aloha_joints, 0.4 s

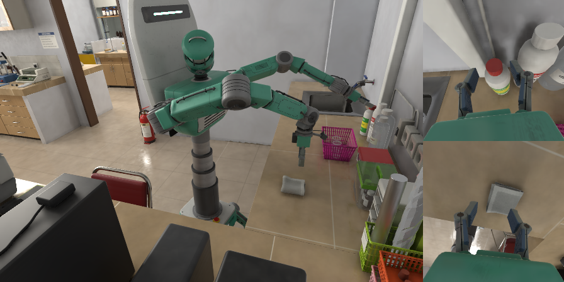R joints 116 -3 47 74 -47 -62 40, 555 -8 133, 0 -1 -100, 25 -97 1, 60. L joints 115 47 30 62 -122 -16 78, 762 647 198, 81 29 -50, 34 -94 0, 62. Torso joints 306. Base. Camera 761 -1012 766, -49 73 -47, 85 53 -7
[2.000, 0.813, 0.528, 1.081, -2.135, -0.284, 1.360, 0.54, 2.027, -0.050, 0.827, 1.286, -0.829, -1.076, 0.705, 0.52, 0.306, 0.000, 0.000, 0.000]

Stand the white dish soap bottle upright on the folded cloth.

[1.897, 0.699, 0.435, 0.877, -1.822, -0.160, 1.188, 0.54, 2.028, -0.050, 0.827, 1.287, -0.829, -1.075, 0.706, 0.52, 0.306, 0.000, 0.000, 0.000]
